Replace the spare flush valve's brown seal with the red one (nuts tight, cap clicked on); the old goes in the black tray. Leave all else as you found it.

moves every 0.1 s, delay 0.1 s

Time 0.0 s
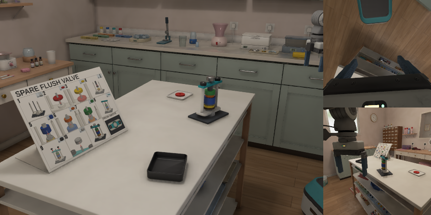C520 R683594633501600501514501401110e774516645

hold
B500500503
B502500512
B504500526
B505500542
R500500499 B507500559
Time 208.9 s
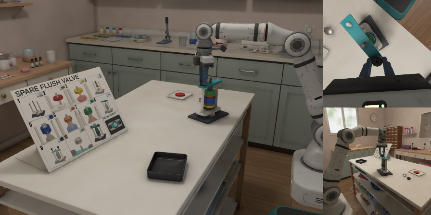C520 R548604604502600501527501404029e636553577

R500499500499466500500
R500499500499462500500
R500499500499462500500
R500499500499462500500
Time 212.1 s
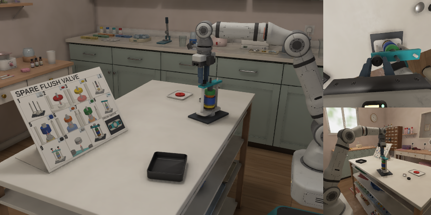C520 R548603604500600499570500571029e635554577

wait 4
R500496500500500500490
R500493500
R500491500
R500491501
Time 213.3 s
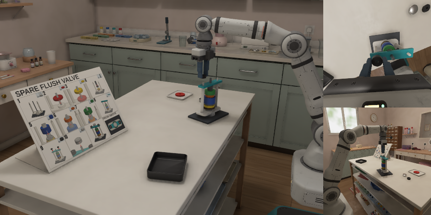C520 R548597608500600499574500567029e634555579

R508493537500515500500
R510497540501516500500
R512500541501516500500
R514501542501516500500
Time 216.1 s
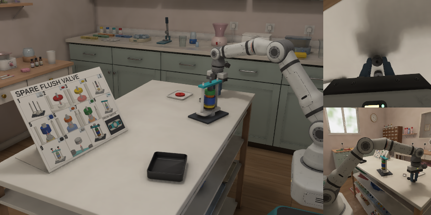C520 R578645688500600501572501430029e635569617

R500500500
hold
R500500500
hold
R500501500
R500502500
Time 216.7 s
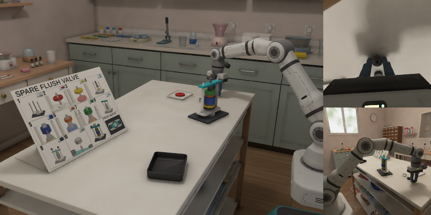C520 R578646688500600501571501430029e635569617

R500502500
R500502501
R500502501
hold
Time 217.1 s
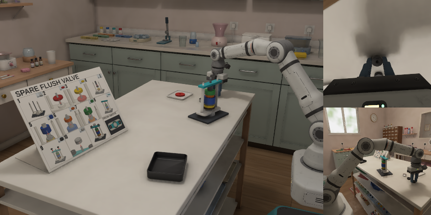C520 R578647688500600501571501430029e635569617

R500502500
R500502500
R499503500
hold
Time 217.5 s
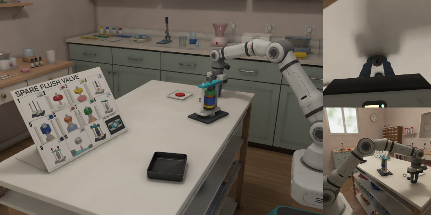C520 R578648688500600501571501430029e635570617

R500500500
hold
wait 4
R499500500500500500517
hold
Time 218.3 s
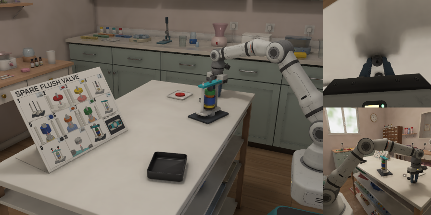C520 R578647688500600501571501430029e635570617

hold
hold
hold
hold
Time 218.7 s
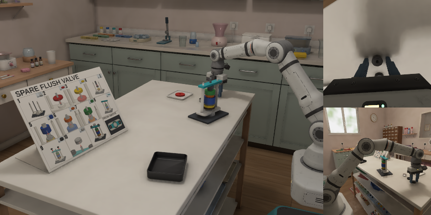C520 R578648688500600501571501430046e635570617

R500492499
R500483499
R499473499
R499468499
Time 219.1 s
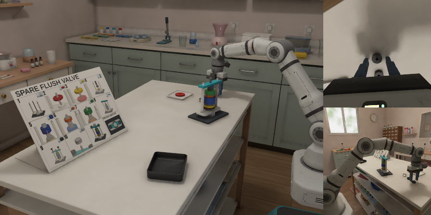C520 R578643688500600501571501430046e635569617

R500463495
R500460491
R498460489
R497462488
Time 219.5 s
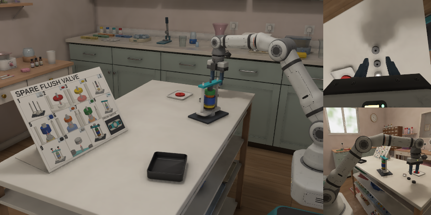C520 R577627685500600501571501430046e636567614

R494463483
R492464478
R491466474
R492468472500500500500
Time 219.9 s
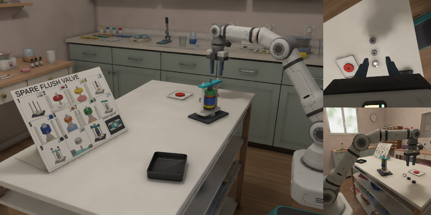C520 R575612678500600501571501430046e637564610

R491472470
R488475468
R487480465
R487483463
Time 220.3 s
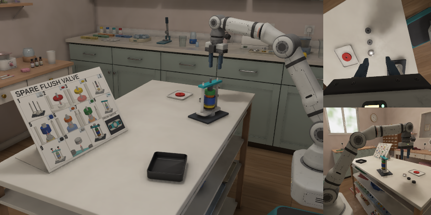C520 R570601665500600502571501430046e637561603

R487486462
R487488462
R488490461
R489491460
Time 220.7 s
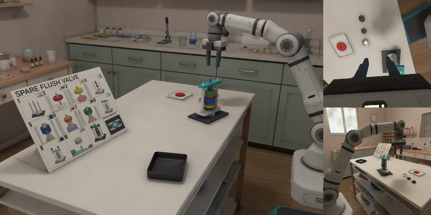C520 R565595649500600502571501430046e637557595

R488493459
R487494459
R489498460
R492502462
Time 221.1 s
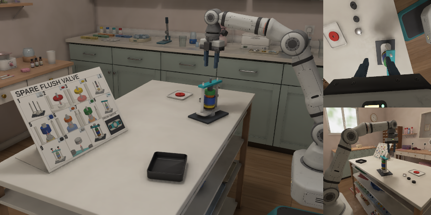C520 R559592632500600502571501430046e638554588

R495507465
R496512470
R498515476
R499515482
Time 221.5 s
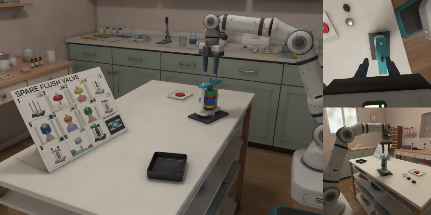C520 R557596618500600502571501430046e641552581

R500514488
R500512493
R500507497
hold
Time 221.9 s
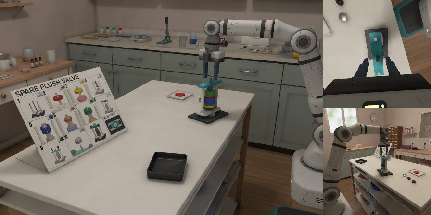C520 R557602614500600502571501430046e643551579

hold
R500499500
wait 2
R500503500
R500507500
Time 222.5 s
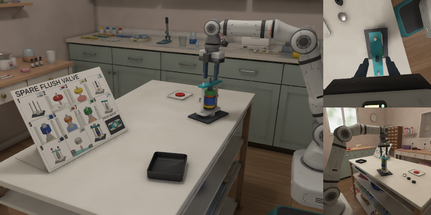C520 R557602613500600501571501430046e643551578

R501509501
R502509501
R502509501
R501509500
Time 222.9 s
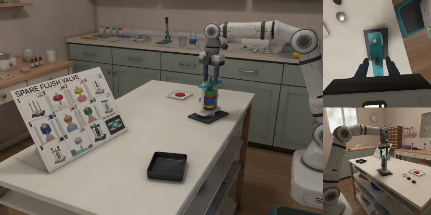C520 R558606614500600501571501430046e643550578

hold
R500502500
R500500500
hold
R500500500500500500460
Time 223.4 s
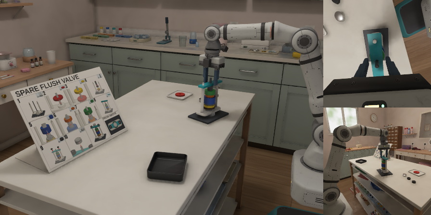C520 R558608614500600501571501430046e644550578

R500500500500500500460
R500500500500500500460
R500500500500500500466
hold
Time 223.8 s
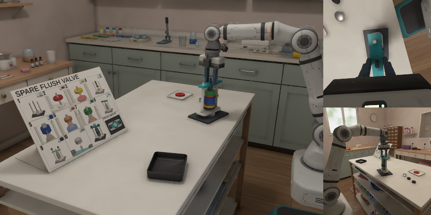C520 R558608614500600501571501430032e644550578

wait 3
R500498500
R500496500
R500494500
R500494500
R500494500
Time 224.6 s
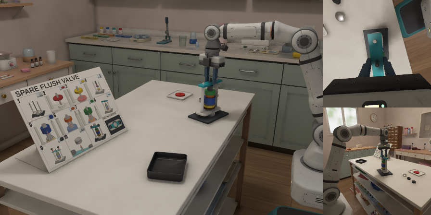C520 R558606614500600501571501430031e643550578

R500493500
R500493500
R500493500
R500494500
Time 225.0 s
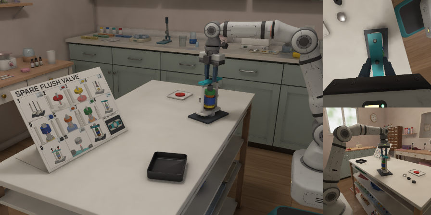C520 R557604614500600501571501430031e643550578

R501494500
R501494500
R501493499
R500493499
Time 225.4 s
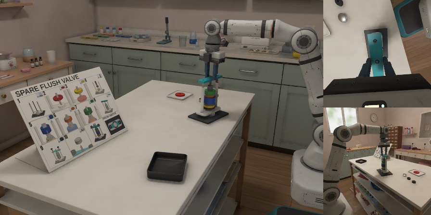C520 R558601614500600501571501430031e643550578

R500494500
R500494500
R500494501
R499494501
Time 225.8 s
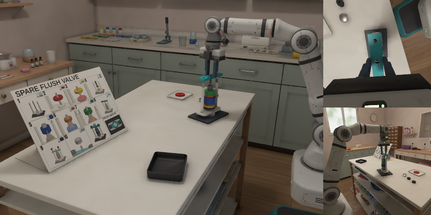C520 R558599614500600501571501430031e643551578

R500496500
R500498500
hold
hold
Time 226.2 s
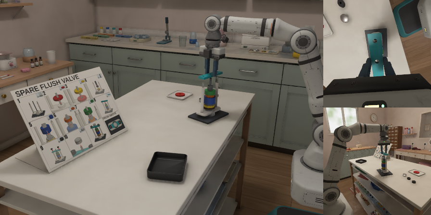C520 R557597614500600501571501430031e643551579

R499498507
R498497515
R497498525
R498499530
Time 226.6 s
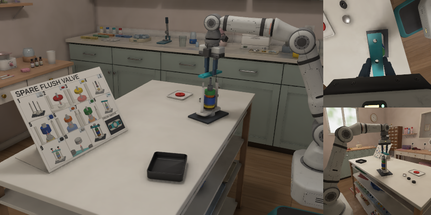C520 R557596617500600501571501430031e641551580

R501499537
R505500541
R509502542
R513505541
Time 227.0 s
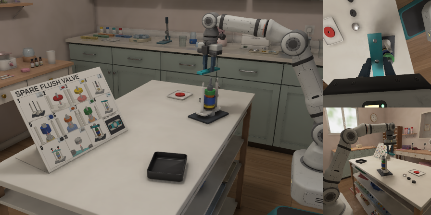C520 R557596631500600501571501430031e637555587

R517507538
R521509535
R525509533
R528510532
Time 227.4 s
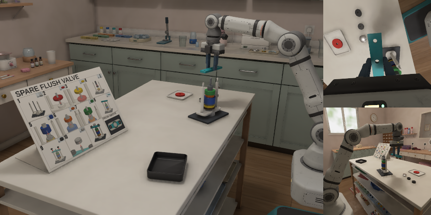C520 R564599648500600501571501430031e638556593

R528515529
R527521525
R523528522
R519533520
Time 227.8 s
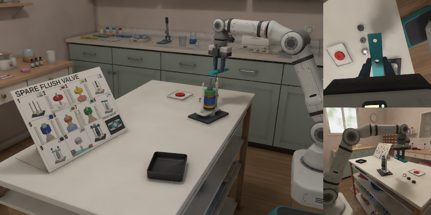C520 R576606660500600501571501430031e643555596

R514537516
R511539513
R508539509
R507539506
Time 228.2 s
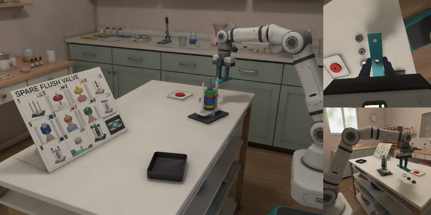C520 R582621667500600501571501430031e645555599

R505536504
R503533503
R501529502
R501525502
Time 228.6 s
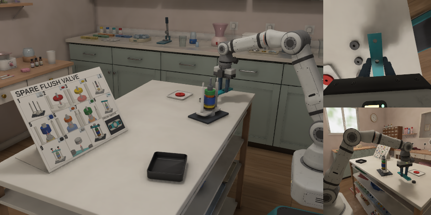C520 R584636669500600501571501430031e644556601

R500519501
R500513499
R500506499
R500502500
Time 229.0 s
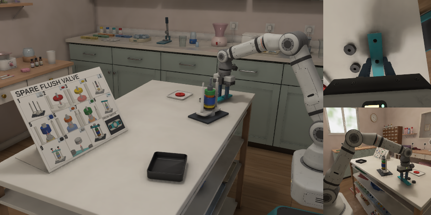C520 R584645669500600501571501430031e643558603

R500500500
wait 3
R500500500
R500501500
R500502500
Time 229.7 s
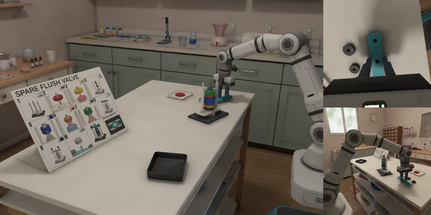C520 R584646669500600501571501430031e643558603

R500502500
R500502501
R500503501
R500503500
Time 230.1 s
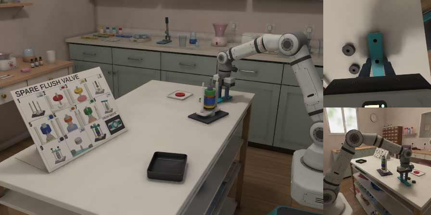C520 R584647670500600501571501430031e643558603

R501502499
R501502500
R500502501
R499502501
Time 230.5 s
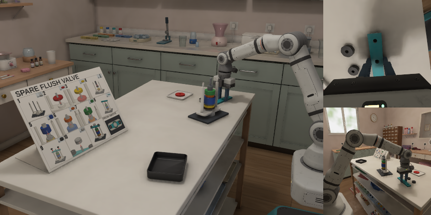C520 R585648669500600501571501430031e643558604

R500500500
hold
hold
hold
hold
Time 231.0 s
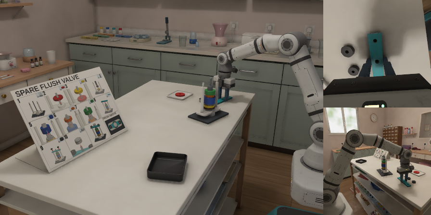C520 R585648670500600501571501430031e643558604

hold
R500500500500500500514
R500500500500500500511
hold
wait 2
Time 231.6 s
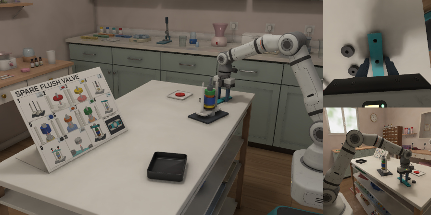C520 R585648670500600501571501430042e642558604

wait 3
R500492500
R500483500
R499474498
R499468496
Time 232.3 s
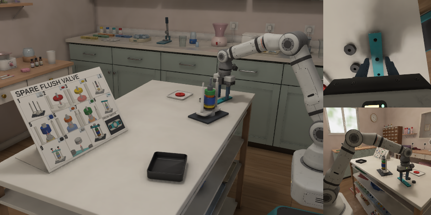C520 R585645670500600501571501430042e643558603

R498463495
R497460494
R496460492
R495460491
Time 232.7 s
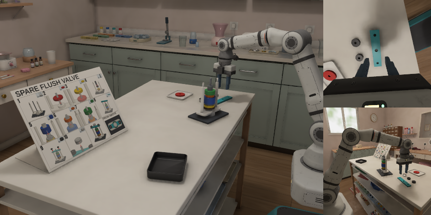C520 R583628667500600502571501430042e645556600

R494461489
R493462487
R491464483
R489466480
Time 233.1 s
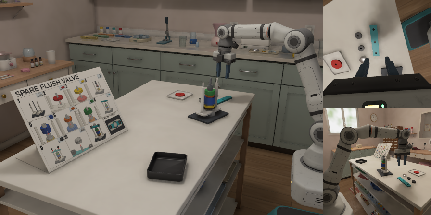C520 R581611662500600502571501430042e646554596

R487469475
R486472472
R484475470
R482479469
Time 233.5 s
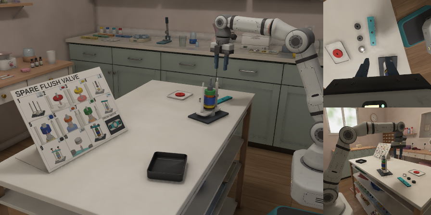C520 R575599652500600502571501430042e645553592

R481483468
R481486467
R482487466
R483488464
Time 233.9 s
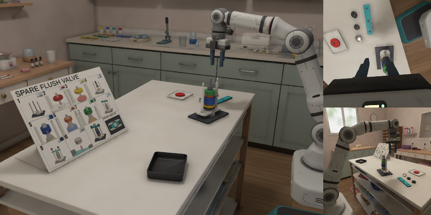C520 R567592638500600502571501430042e643553588

R484488462
R483491462
R485501463
R488512467
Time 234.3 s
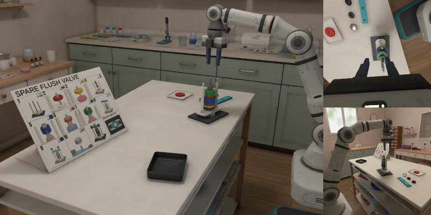C520 R560588622500600502571501430042e641552583

R494521476
R498527487
R499527494
R500523497
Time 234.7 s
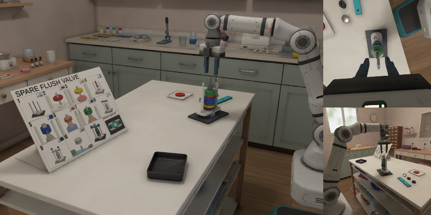C520 R558597614500600502571501430042e642551579

R501518499
R502514501
R501508501
hold
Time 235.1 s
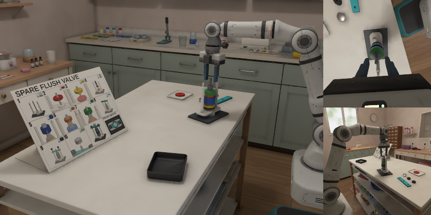C520 R558604613500600501571501430042e644550578

R500500500
hold
R500501500
R500505501
R499509501
R499511501
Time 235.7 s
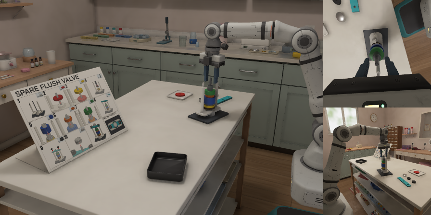C520 R558606614500600501571501430042e644550578

R499510500
R499510500
R499511500
R499511500
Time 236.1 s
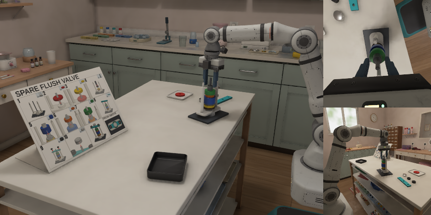C520 R557611614500600501571501430042e643550578

R500509500
R500505500
hold
hold
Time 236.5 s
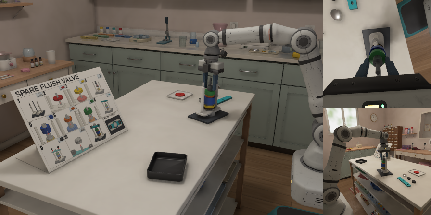C520 R557614614500600501571501430042e643551578

hold
R500500500500500500460
R500500500500500500460
R500500500500500500460
R500500500500500500467
hold
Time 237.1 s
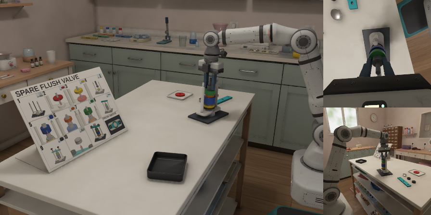C520 R557614614500600501571501430026e643551579

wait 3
R500498501
R500496501
R500493501
R499493501
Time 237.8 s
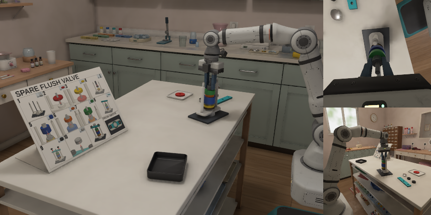C520 R557613614500600501571501430025e643551578

R499493501
R499493501
R499493501
R499493502
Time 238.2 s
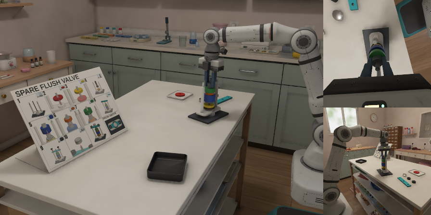C520 R557611614500600501571501430025e643551579

R499494502
R500494502
R500493502
R500492502
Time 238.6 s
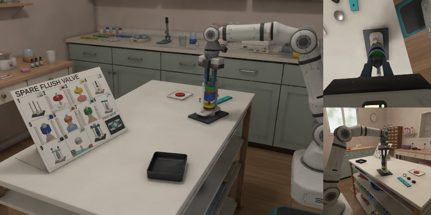C520 R557608614500600501571500430025e643551579

R500494501
R500496501
hold
hold
